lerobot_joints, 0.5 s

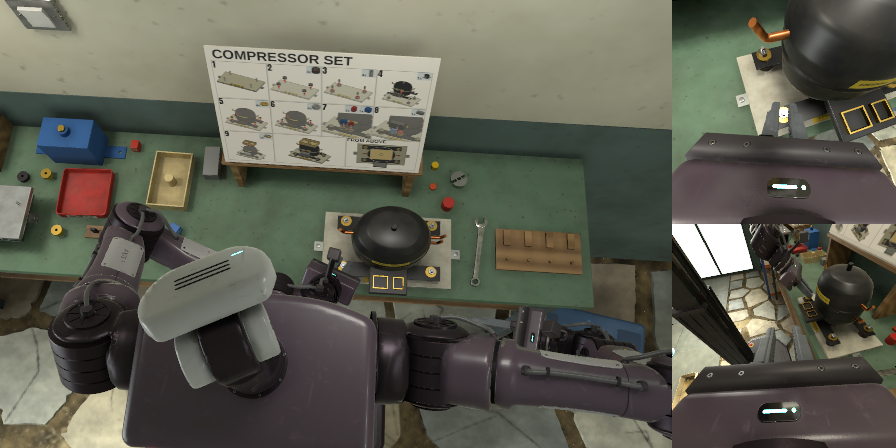R joints 22 110 -97 107 6 67 -157, 175 -368 190, 19 90 -40, 98 -21 0, 24. L joints 49 13 -119 103 13 -73 -92, 328 -103 60, 61 -25 -75, -39 -92 0, 12. Torso joints 883. Base. Camera -10 -103 1339, 32 2 -95, 5 -100 0
{"right_j1.pos": 21.5, "right_j2.pos": 110.0, "right_j3.pos": -97.4, "right_j4.pos": 107.0, "right_j5.pos": 6.2, "right_j6.pos": 66.7, "right_j7.pos": -157.4, "right_grip.pos": 22, "left_j1.pos": 49.5, "left_j2.pos": 13.1, "left_j3.pos": -118.6, "left_j4.pos": 102.8, "left_j5.pos": 13.3, "left_j6.pos": -72.9, "left_j7.pos": -92.5, "left_grip.pos": 11, "t1.pos": 882.8, "forward.pos": 0.0, "left.pos": 0.0, "turn_left.pos": 0.0}

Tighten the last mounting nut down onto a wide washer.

{"right_j1.pos": 21.5, "right_j2.pos": 110.2, "right_j3.pos": -97.3, "right_j4.pos": 107.1, "right_j5.pos": 6.1, "right_j6.pos": 66.9, "right_j7.pos": -157.4, "right_grip.pos": 22, "left_j1.pos": 56.1, "left_j2.pos": 19.8, "left_j3.pos": -119.9, "left_j4.pos": 106.6, "left_j5.pos": 3.2, "left_j6.pos": -53.9, "left_j7.pos": -98.5, "left_grip.pos": 0, "t1.pos": 881.4, "forward.pos": 0.0, "left.pos": -0.2, "turn_left.pos": 0.0}
